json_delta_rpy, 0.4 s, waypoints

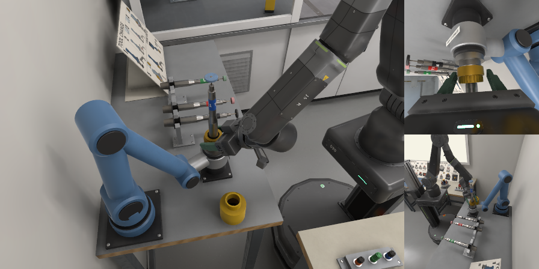R 545 -189 160, 44 -69 -57, 84 53 0, 70. Camera 728 299 758, -20 -64 -75, -93 36 -6

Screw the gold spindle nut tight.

{"arm": {"position": {"x": 0.8, "y": 1.0, "z": -0.1}, "rotation": {"roll": -0.4, "pitch": 0.0, "yaw": 27.1}}}
